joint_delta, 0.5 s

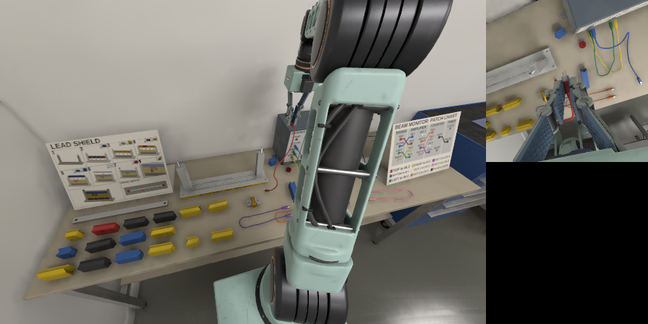R joints 20 21 -5 82 3 76 -19, 506 -202 348, 4 1 -100, -12 -99 -2, 10. Torso joints 419. Base. Head -14 46. Camera -1 115 706, 67 -17 -72, -25 -97 0

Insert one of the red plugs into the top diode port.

R648513531722643132218490 B500500500 E500500
